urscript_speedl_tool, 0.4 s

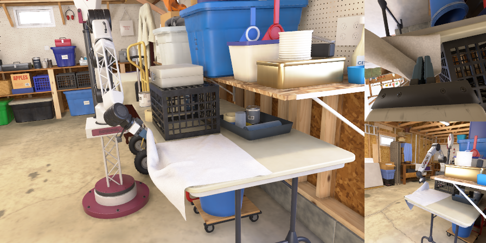R -213 452 1403, 67 68 30, -35 -7 94, 3. Camera 1270, -2 27 96, 100 6 0

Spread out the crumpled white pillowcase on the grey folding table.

speedl(in_tool([-0.163, -0.035, 0.002, -0.23, 0.38, -0.44]), a=5)
rq_move(247)
